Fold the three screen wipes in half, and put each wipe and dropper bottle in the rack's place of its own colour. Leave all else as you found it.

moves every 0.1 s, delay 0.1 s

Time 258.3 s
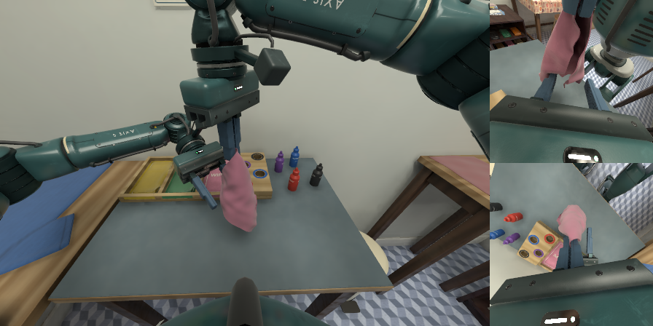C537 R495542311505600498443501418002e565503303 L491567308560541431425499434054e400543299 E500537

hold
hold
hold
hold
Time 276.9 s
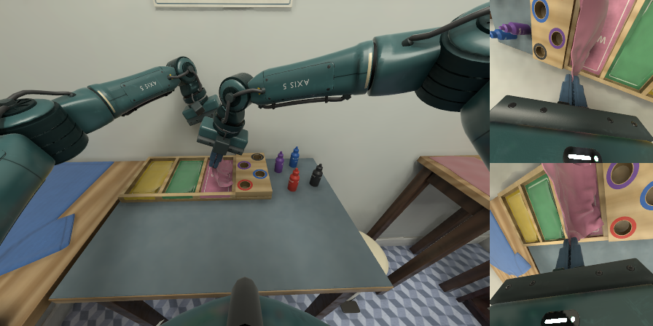C537 R477571343464592515593536503002e563503303 L476568378534594508406535497002e421528308 E500537

R491506500 L491507499
R493505500 L492506500e494499498
R494504500 L494504500
R496502500 L496502500
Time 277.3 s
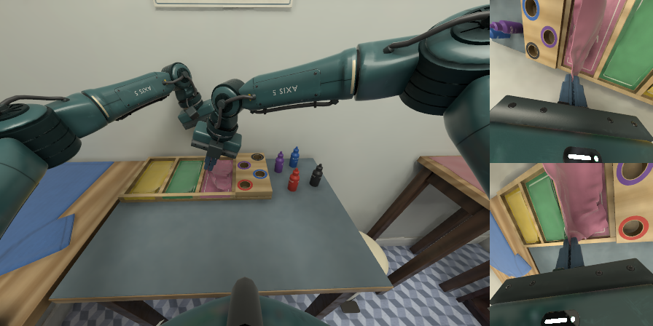C537 R473574343464592515593536503002e559505304 L473571378534594508406535497002e418529307 E500537

R498501501
hold
R500500500
hold
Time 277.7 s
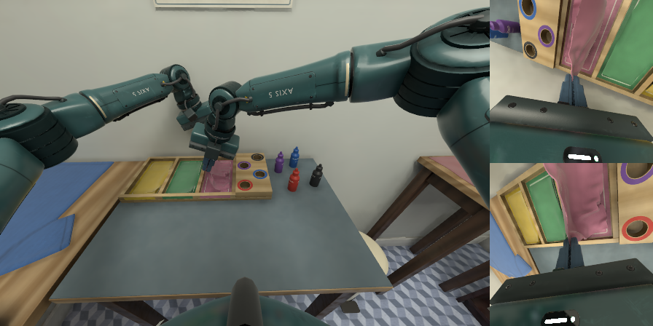C537 R472574343464592515593536503002e558505304 L472572378534594508406535497002e417529307 E500537

hold
R498501499 L498501500
R495502499 L495502500
R492504499500500501500 L493504500500500501500
R491505499 L492505499
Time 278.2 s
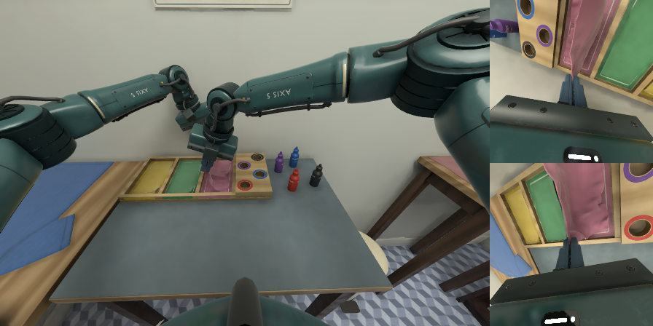C537 R471575343464592515593536503002e557505305 L470573378534594508406534497002e417529307 E500537

R492506498 L493507499500500501500
R493507498501500501500 L493508499
R495508499501499502500 L495508499500500502500
R497508500500499503500 L498508500500500503500
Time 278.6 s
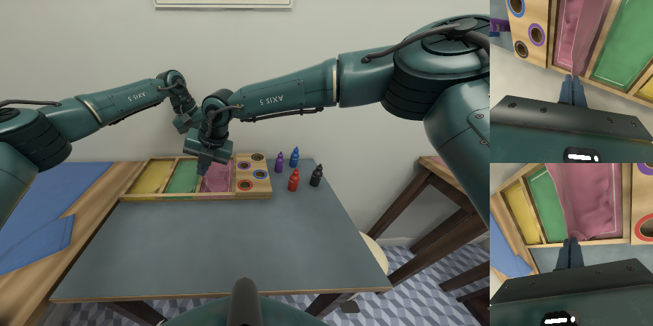C537 R467578342463591516593537503002e555507305 L467576377533594508406533497002e415530306 E500537

R501509500499500504500 L502509501500500505500
R503510500500500505500 L504510501500500506500
R504509500500500505500 L505510500500500507500
R505508500500500505500 L506508499500500507500
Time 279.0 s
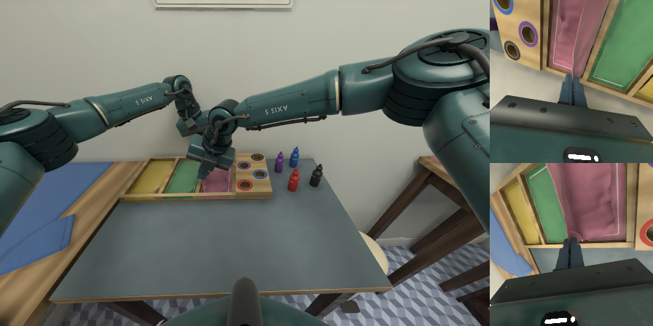C537 R467581342458589515591542504002e557509306 L468579378527596508404527497002e417531307 E500537

R506507500500500505500 L508507499500500506500
R507506500500500505500 L508506500500500505500
R507505500499500505500 L509506500500500505500
R507504500499500505500 L509505500500500505500
